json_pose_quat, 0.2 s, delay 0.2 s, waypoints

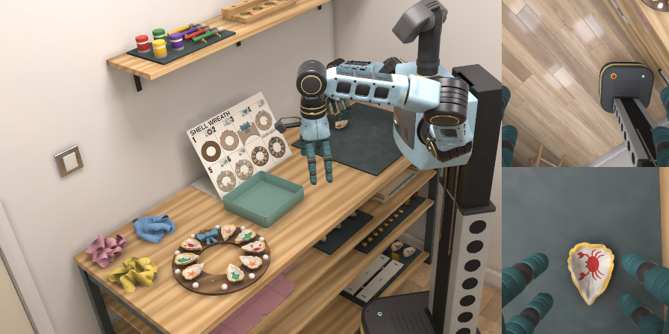R 165 -723 88, 0 1 -100, 50 -87 0, 55, tips 19 -36 131, 19 36 131, -19 36 131, -19 -36 131. L 452 355 525, 0 0 -100, 0 -100 0, 112, tips 19 66 131, 19 -66 131, -19 -66 131, -19 66 131. Base. Camera 640 1492 1242, -2 -85 -53, -99 9 -10
{"right": {"position": [0.165, -0.723, 0.088], "rotation": [0.003, -0.966, -0.259, -0.003], "gripper": 0.055, "thumb": [0.019, -0.036, 0.131], "index": [0.019, 0.036, 0.131], "middle": [-0.019, 0.036, 0.131], "ring": [-0.019, -0.036, 0.131]}, "left": {"position": [0.452, 0.355, 0.525], "rotation": [0.000, 1.000, 0.000, -0.001], "gripper": 0.112, "thumb": [0.019, 0.066, 0.131], "index": [0.019, -0.066, 0.131], "middle": [-0.019, -0.066, 0.131], "ring": [-0.019, 0.066, 0.131]}, "base": [0.000, 0.000, 0.000]}

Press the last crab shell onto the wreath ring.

{"right": {"position": [0.150, -0.739, 0.077], "rotation": [0.000, -0.962, -0.273, 0.000], "thumb": [0.019, -0.037, 0.131], "index": [0.019, 0.035, 0.131], "ring": [-0.019, -0.035, 0.131]}, "left": {"position": [0.452, 0.356, 0.525]}}
